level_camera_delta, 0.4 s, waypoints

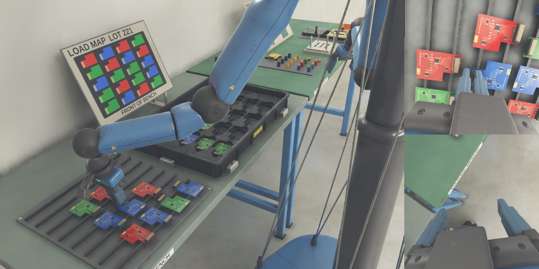R 573 615 1548, -8 90 43, 98 0 20, 94. L -271 697 835, 14 97 22, 84 0 -55, 10. Base. Camera 729, -2 51 86, 100 4 0

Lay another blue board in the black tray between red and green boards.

R499500500 L510460530500490499490 B500500500
